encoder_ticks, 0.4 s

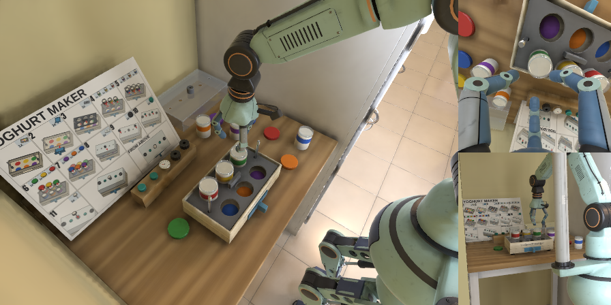R joints -14 22 97 -3 51 -64, 483 115 973, 3 0 -100, 18 98 0, 54, tips 0 -36 146, 30 18 146, -30 17 146. Torso joints 255. Base. Camera 221 545 1527, 34 -53 -78, -81 -59 4
1894,2295,3150,2011,2632,1314,54,0,-36,146,30,18,146,-30,17,146,255,0,0,2048

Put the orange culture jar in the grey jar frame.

1957,2443,2910,2030,2731,1238,62,0,-39,147,34,20,146,-34,19,147,255,0,0,2048
